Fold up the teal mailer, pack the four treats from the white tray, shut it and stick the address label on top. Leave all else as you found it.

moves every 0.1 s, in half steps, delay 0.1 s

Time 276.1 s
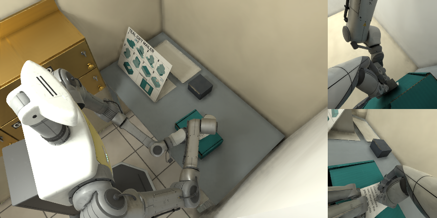C562 R548813382495599486537515592011t516536634i525564635m506565635r489565631e516750282 L537809370574557537449582475000t517462634i525447635m506444635r489448631e420770390

Lt499504499i501491500m500494500r500494500
L502498498t499508499i499491499m500490500r500489500
Ri502513503 Lt498513500i500486500m500488501r500485501
Lt498512500i500488500r500490500
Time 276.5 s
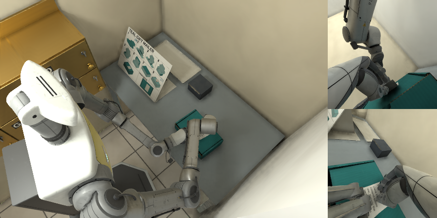C562 R549813382495599486537515592011t516536634i525564635m507565635r489565631e516750282 L537809370574557537449582475019t515470634i524436635m506433635r489436632e420770389

Ri502514503 Lt499509500i500493500r500492500
hold
Lm500499500
Lt500501500
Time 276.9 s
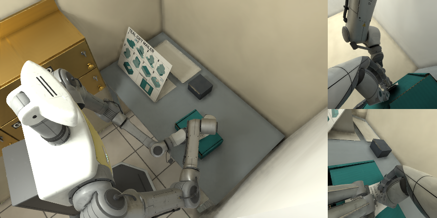C562 R548813382495599486537515592012t516536634i525564635m507565635r489565631e516750282 L537809370574557537449582475033t514478634i524429635m506429636r489428632e421770389

Rm500505503 L494500497t500499500
L487498492500498500500
L478496485t500498500
L471494478
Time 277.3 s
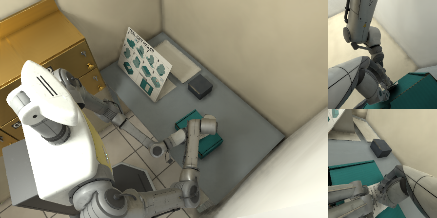C562 R548813382494599486537516592009t516536634i525562635m506562635r489565631e515750282 L535809369573557538449582475031t514475634i524429635m506429636r489428632e419771389

R499520492i502516504 L463492473500498500500t500499500
Ri502519505m501510505 L458490468500498502500
Rm501510504 L446484481497494508500t500499500
R499520492i503519504m500510504 L436480509494488513500t500498500
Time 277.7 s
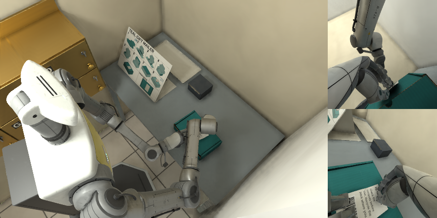C562 R548813382494599486537516592011t516536634i525563636m507564636r489565631e516750282 L526807364571558539448581473029t515474634i524429635m506429636r489428632e411773386

Rm500509503 L431478531491486519500t500497500
L428474543489484523500t500497500e425502504
L428470551487482524500e429498502
L438468558487480524500e437496501
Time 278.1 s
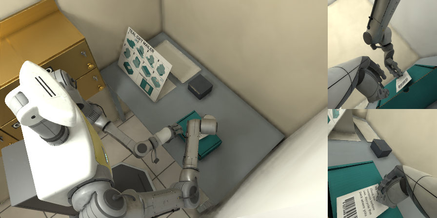C562 R548813382494599486537516592011t516536634i525564636m506565636r489565631e516749282 L509802372556573540439569460026t515471634i524429635m506429636r489428632e394773387

Ri503518503 L444464567487480524500t500499500e449496501
Rm501508502 L448464572486482526500e457496502
L460472555489486521500e473496502
R499520496 L480486526
